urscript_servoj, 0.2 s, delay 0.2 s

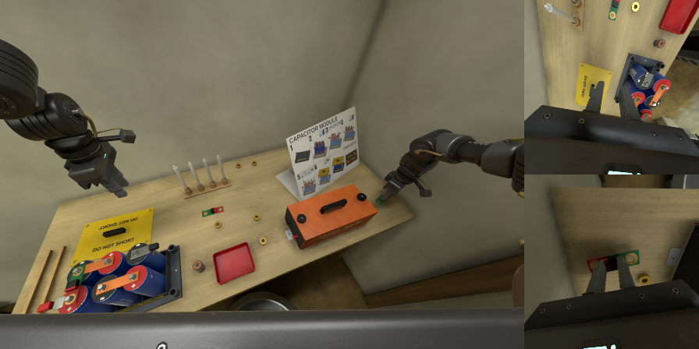R joints 89 51 -123 67 -58 11 77, 538 -537 49, 0 -1 -100, -55 83 -1, 20. L joints 133 55 -124 129 -77 20 89, 406 369 303, 0 0 -100, -94 -35 0, 27. Torso joints 807. Base. Camera 128 -2 679, 65 -1 -76, -1 -100 0
servoj([1.5475, 0.8830, -2.1499, 1.1759, -1.0088, 0.1969, 1.3437]) # right
rq_move(208) # right
servoj([2.3219, 0.9521, -2.1722, 2.2478, -1.3475, 0.3461, 1.5604]) # left
rq_move(192) # left
set_torso([0.807])
set_base([0.000, 0.000, 0.0000])

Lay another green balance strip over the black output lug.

servoj([1.7800, 0.9194, -2.1353, 1.5653, -1.1736, 0.1279, 1.1145]) # right
rq_move(255) # right
